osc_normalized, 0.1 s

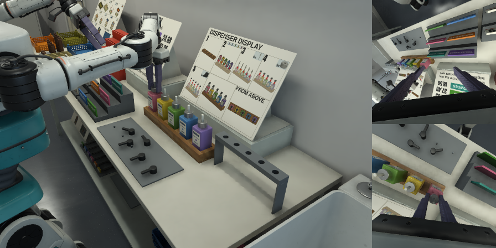R 597 -76 951, 0 1 -100, -4 100 1, 31. L 539 174 1090, 21 -60 -77, 41 77 -48, 128. Base. Camera -178 -895 1445, 66 55 -51, 64 -77 0

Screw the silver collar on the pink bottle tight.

[0.000, 0.003, -0.001, -0.008, 0.010, -0.284, 0.98, 0.000, 0.000, 0.000, 0.000, 0.000, 0.000, -1.00, 0.000, 0.000, 0.000]
